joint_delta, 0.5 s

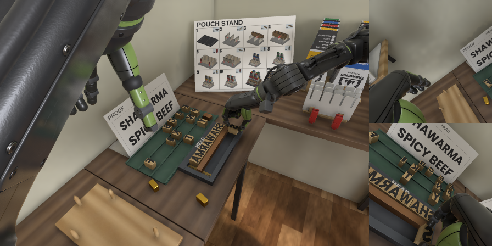R joints 48 74 -67 136 31 -69 70, 404 -259 54, 8 0 -100, 100 0 8, 14, tips 15 27 124, 15 66 125, 6 45 63, -10 42 56, -22 42 51. L joints 98 32 -56 110 72 -114 67, 448 115 352, 0 0 -100, -100 0 0, 96, tips 15 12 123, 21 -106 124, 4 -106 125, -13 -107 122, -28 -104 102. Torso joints 355. Base. Camera 240 256 514, 44 -63 -64, -85 -52 -7

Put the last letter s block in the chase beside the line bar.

R492491496471492521491487t502516495i503485495m500500500r500500500l500500500 B500500500
